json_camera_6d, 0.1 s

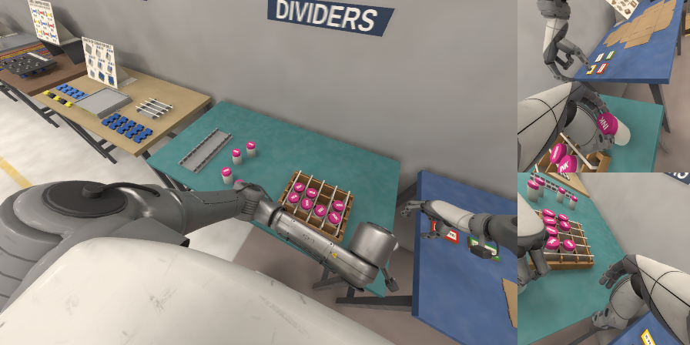R 518 172 571, 0 59 81, -26 -78 57, 55, tips 13 15 134, 26 86 136, 7 87 135, -11 43 71. L 362 258 563, 1 60 80, -93 29 -21, 38, tips 14 -24 133, 26 -78 135, 7 -78 135, -11 -44 67. Base. Camera 735, 0 -59 -80
{"right": {"position": [0.518, 0.172, 0.571], "rotation": [-0.965, 0.213, -0.155, -0.263, -0.777, 0.572], "gripper": 0.055, "thumb": [0.013, 0.015, 0.134], "index": [0.026, 0.086, 0.136], "middle": [0.007, 0.087, 0.135], "ring": [-0.011, 0.043, 0.071]}, "left": {"position": [0.362, 0.258, 0.563], "rotation": [0.356, 0.749, -0.558, -0.934, 0.290, -0.207], "gripper": 0.038, "thumb": [0.014, -0.024, 0.133], "index": [0.026, -0.078, 0.135], "middle": [0.007, -0.078, 0.135], "ring": [-0.011, -0.044, 0.067]}, "base": [0.000, 0.000, 0.000]}

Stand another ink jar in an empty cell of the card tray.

{"right": {"position": [0.518, 0.172, 0.571], "rotation": [-0.965, 0.213, -0.154, -0.263, -0.777, 0.572], "gripper": 0.055, "thumb": [0.013, 0.015, 0.134], "index": [0.026, 0.086, 0.136], "middle": [0.007, 0.086, 0.135], "ring": [-0.011, 0.043, 0.070]}, "left": {"position": [0.352, 0.215, 0.548], "rotation": [0.357, 0.750, -0.557, -0.934, 0.290, -0.208], "gripper": 0.024, "thumb": [0.015, -0.043, 0.129], "index": [0.025, -0.067, 0.133], "middle": [0.007, -0.067, 0.132], "ring": [-0.011, -0.045, 0.064]}, "base": [0.000, 0.000, 0.000]}
